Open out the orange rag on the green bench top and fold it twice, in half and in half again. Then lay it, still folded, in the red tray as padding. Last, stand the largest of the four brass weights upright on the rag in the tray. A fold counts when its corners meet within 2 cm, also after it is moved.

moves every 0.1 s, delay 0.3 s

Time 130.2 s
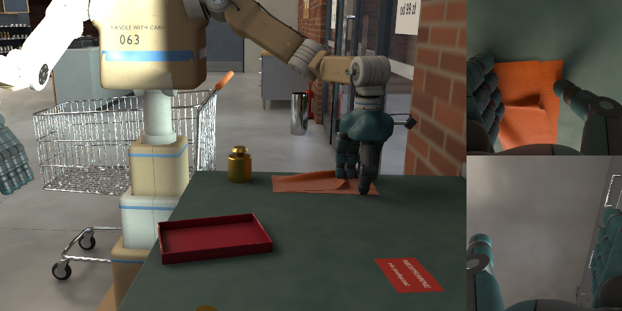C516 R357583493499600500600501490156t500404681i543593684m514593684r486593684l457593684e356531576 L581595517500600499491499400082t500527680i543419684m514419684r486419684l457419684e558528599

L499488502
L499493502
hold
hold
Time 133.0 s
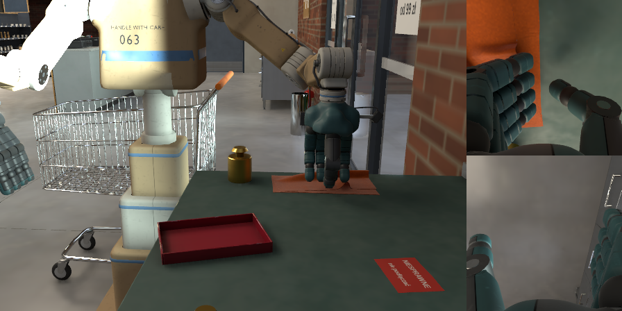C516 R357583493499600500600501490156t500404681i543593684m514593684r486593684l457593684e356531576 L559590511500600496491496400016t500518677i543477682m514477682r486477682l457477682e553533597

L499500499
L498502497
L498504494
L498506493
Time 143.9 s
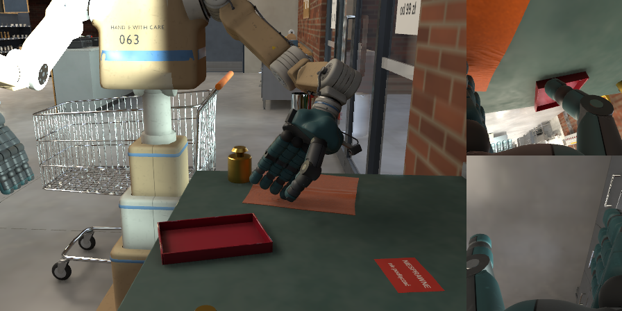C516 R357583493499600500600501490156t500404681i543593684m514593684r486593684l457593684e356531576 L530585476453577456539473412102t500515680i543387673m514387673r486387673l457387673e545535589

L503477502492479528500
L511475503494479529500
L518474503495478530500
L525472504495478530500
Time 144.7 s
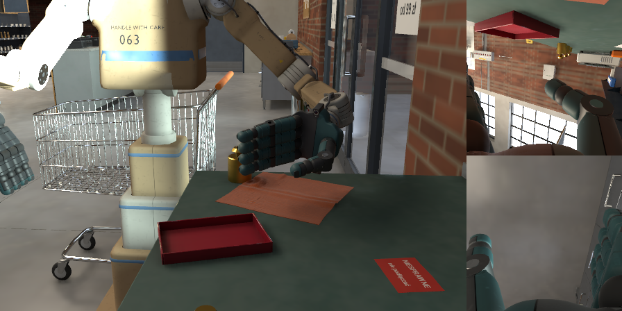C516 R357583493499600500600501490156t500404681i543593684m514593684r486593684l457593684e356531576 L536569475454521414588520458102t500515680i543387674m514387674r486387674l457387674e554544616

L538466509498480524500
L536470512500481523500
L531475514503482522500
L524481514505483521500
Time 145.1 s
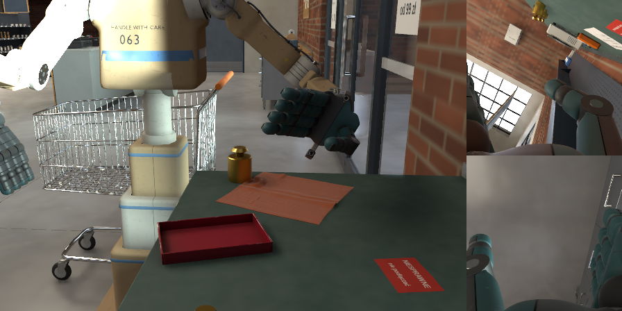C516 R357582493499600500600501490156t500404681i543593684m514593684r486593684l457593684e356531576 L551557477475507403584551482102t500515680i543387674m514387674r486387674l457387674e559541624

L516488515507485519500
L509498518509487518500
L503506522512489518500
L496513526515491517500
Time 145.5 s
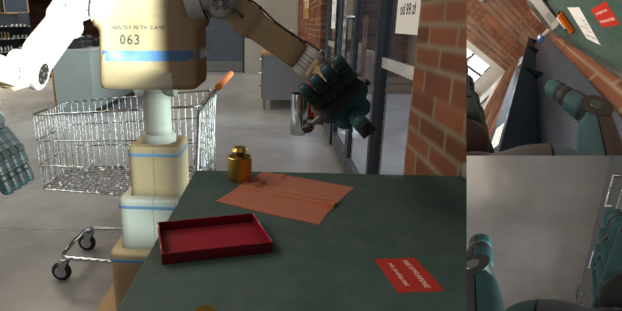C516 R357582493499600500600501490156t500404681i543593684m514593684r486593684l457593684e356531576 L567546482502509400560579509102t500515680i543387674m514387674r486387674l457387674e568531632

L489519530518492515500
L483523533520493514500
L479524537521495513500
L476525541522497511500
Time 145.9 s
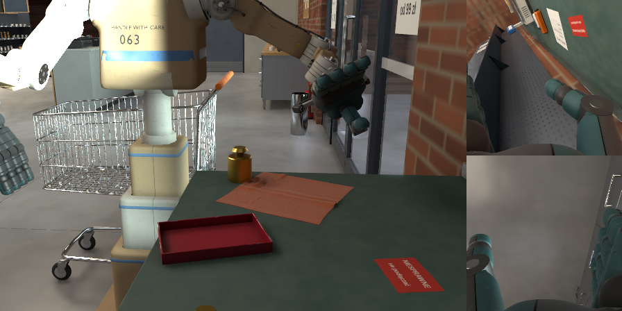C516 R357583493499600500600501490156t500404681i543593684m514593684r486593684l457593684e356531576 L568551491513531406534588534102t500515680i543387674m514387674r486387674l457387674e573523637

L474525545522498510500
L473524548522498509500
L473522550523499508500
L474518551523501507500
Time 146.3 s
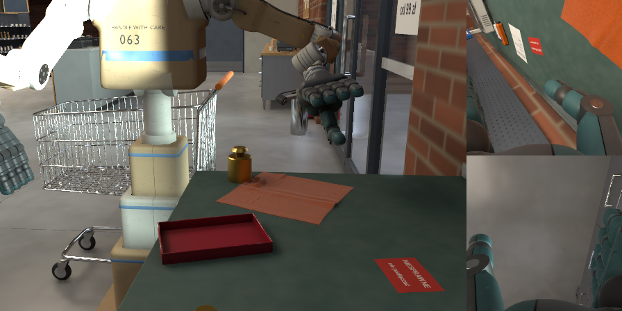C516 R357583493499600500600501490156t500404681i543593684m514593684r486593684l457593684e356531576 L560562505513557419517579558102t500515680i543387674m514387674r486387674l457387674e576516639

L476515551521501505500
L477511550520501504500
L480508547519502504500
L483505543517502503500
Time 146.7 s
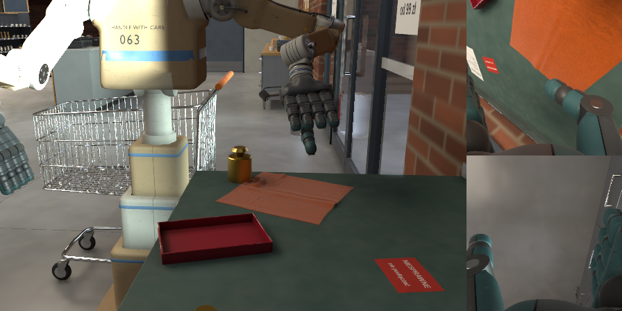C516 R357583493499600500600501490156t500404681i543593684m514593684r486593684l457593684e356531576 L549573526506581442507558581102t500515680i543387674m514387674r486387674l457387674e578508641

L486503540515502502500
L488501535513502501500
L491499529511502501500
L493498523508501501500
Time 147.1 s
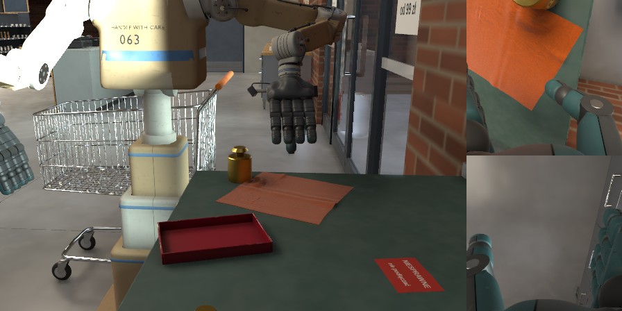C516 R357583493499600500600501490156t500404681i543593684m514593684r486593684l457593684e356531576 L539579549501595468506531595102t500515680i543387674m514387674r486387674l457387674e580501641

L496498517506501501500
L497498511
L499497505502500500500
L500497502
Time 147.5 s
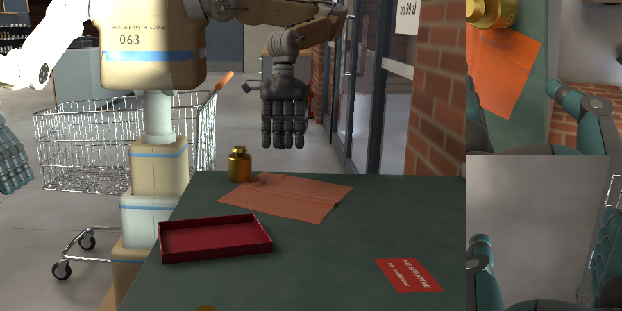C516 R357583493499600500600501490156t500404681i543593684m514593684r486593684l457593684e356531576 L536580560499598482508518598102t500515680i543387674m514387674r486387674l457387674e580498641

hold
hold
L501499495500502499500
L503500486501505499500
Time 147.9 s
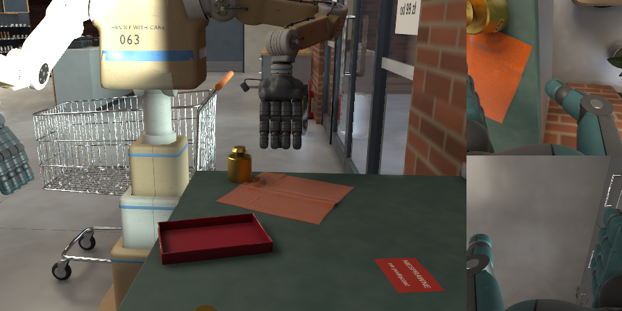C516 R357583493499600500600501490156t500404681i543593684m514593684r486593684l457593684e356531576 L535580563499599486508514599102t500515680i543387674m514387674r486387674l457387674e580499641

L505503475504508498500
L507505465506511497500
L506507459506512497500
L506507457506513496500
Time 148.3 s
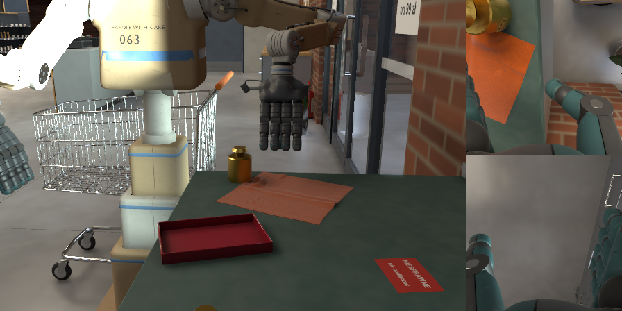C516 R357582493499600500600501490156t500404681i543593684m514593684r486593684l457593684e356531576 L536581559499599486512514598102t500515680i543387674m514387674r486387674l457387674e579507640

L506507457507514496500
L506507458507514497500
L506508461506512497500
R500498502 L506510467504510497500
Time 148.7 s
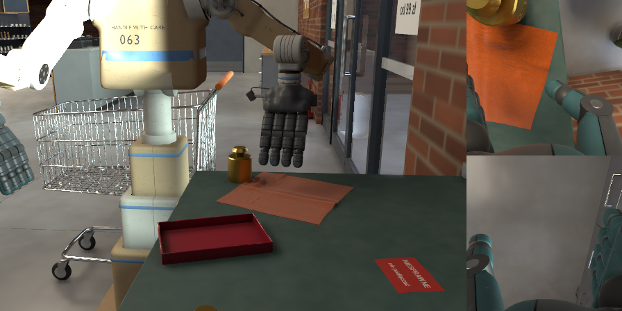C516 R357583493499600500600501490156t500404681i543593684m514593684r486593684l457593684e356531576 L539585540501600498532502595102t500515680i543387674m514387674r486387674l457387674e560538617

L504513479502507498500
L503514489501504498500
L502512497
L501508500
